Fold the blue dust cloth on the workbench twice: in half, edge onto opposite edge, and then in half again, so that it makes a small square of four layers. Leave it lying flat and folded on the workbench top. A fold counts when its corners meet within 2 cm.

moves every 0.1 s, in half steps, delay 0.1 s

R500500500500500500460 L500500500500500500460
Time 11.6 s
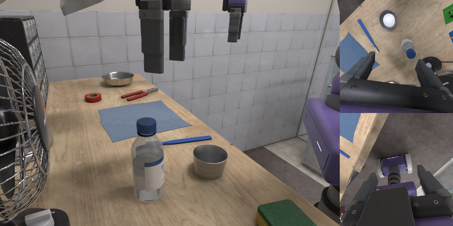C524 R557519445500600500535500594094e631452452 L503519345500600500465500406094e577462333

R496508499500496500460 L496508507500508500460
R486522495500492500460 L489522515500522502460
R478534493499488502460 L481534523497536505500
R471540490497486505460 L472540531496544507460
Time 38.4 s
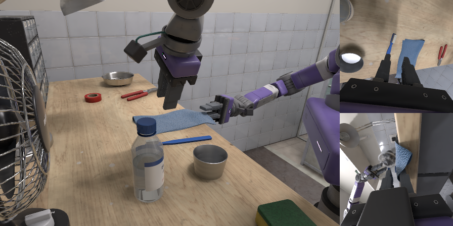C524 R531574421424486437487599494020e639570496 L502543367482591538462458582028e579464321

R500500500500500500480
hold
hold
hold
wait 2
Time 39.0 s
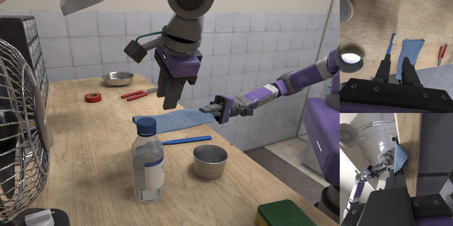C524 R531574421424486437487599494003e639570496 L502543367482591538462458582028e579464321

R500498498501500498500
R498488499506502488500 L501500498
R495478497510504479500 L501498496
R496470493512508471500 L503498493
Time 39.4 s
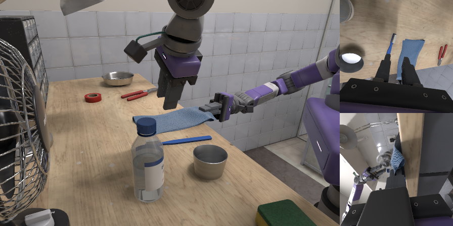C524 R530571421422495438496600498003e639568497 L502543366482591538462458582028e579464321

R495462489516512461500 L503498493
R491456488517518457500e459498491 L504498493
R489454486516524453500 L504496493
R484454485513528452500 L504496491
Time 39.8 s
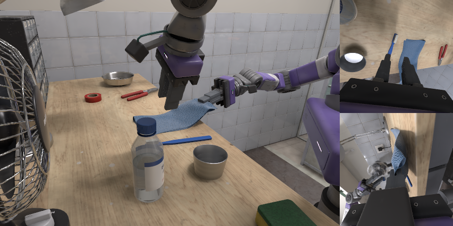C524 R528560417418532451532594507003e630566495 L503542364482591538462458582028e581463321

R484454483511530452500 L502496491
R483454481508532455500 L502498491
R483454479506536455500 L504498493
R482456477502538456500e391406439 L504498493
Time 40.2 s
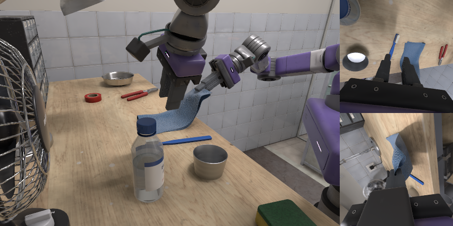C524 R525551413424558471560580502003e605547489 L504542363482591538462458582028e582463320

R480456476499538459500e408418431 L503496493
R480456476495540460500e421422424 L503498493
R480456476491542463500 L504498493
R481458472490542465500e450422427 L504498491e503500497
